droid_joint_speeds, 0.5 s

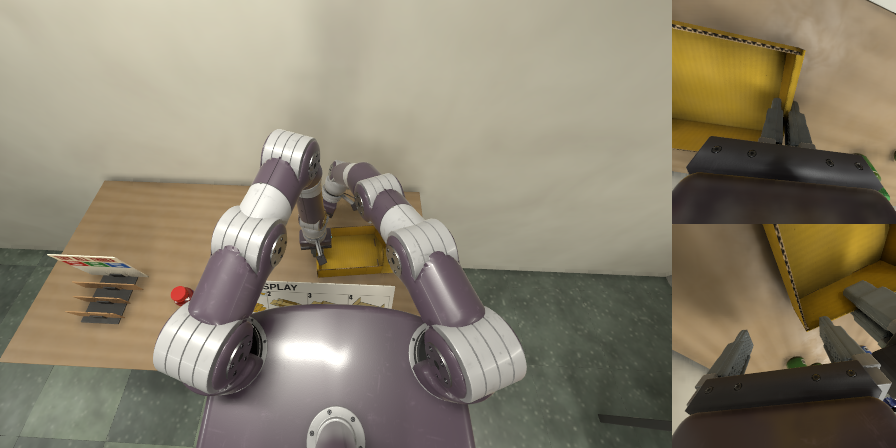R joints -21 86 10 37 27 53 -81, 521 73 71, -18 33 -93, -97 7 21, 94. L joints -18 75 -5 107 5 2 19, 407 74 51, 0 -1 -100, -10 100 -1, 11. Torso joints 858. Base. Camera 11 2 918, 50 1 -86, 3 -100 0

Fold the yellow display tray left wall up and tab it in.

[0.00, 0.08, -0.02, -0.06, 0.01, -0.03, 0.00, 0.00, 0.00, 0.00, 0.00, -0.01, 0.00, 0.01, 0.00, 0.91, 0.000, 0.000, 0.000, 0.000]
